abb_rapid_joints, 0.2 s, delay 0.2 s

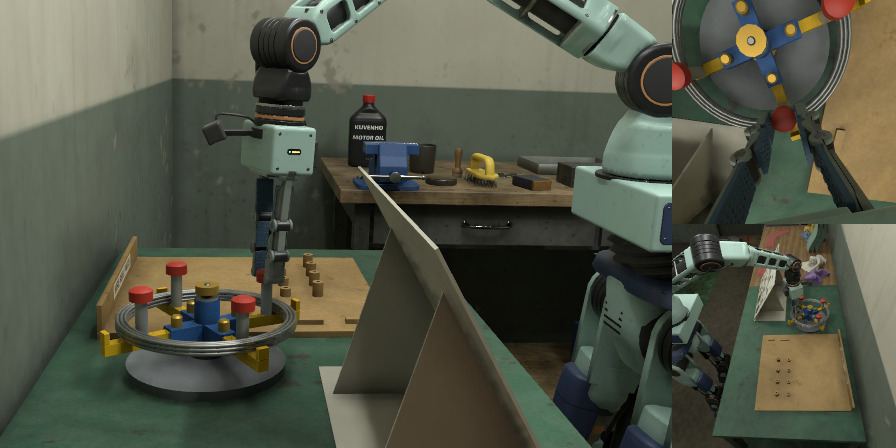R joints 15 55 45 83 -44 56 17, 607 137 979, 6 2 -100, 40 -92 0, 27. Torso joints 454. Base. Camera 640 1147 1249, -12 -97 -21, -99 11 4
MoveAbsJ [14.5,55.3,44.9,83.1,-43.6,56.0,17.4], vmax, fine, tool0;
g_MoveTo 26.8;
Set_torso [454.5];
Set_base [0.0,0.0,0.0];

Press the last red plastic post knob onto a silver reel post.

MoveAbsJ [14.7,55.0,45.1,83.1,-43.3,56.5,17.2], vmax, fine, tool0;
g_MoveTo 13.9;
Set_base [-0.1,-0.1,0.0];
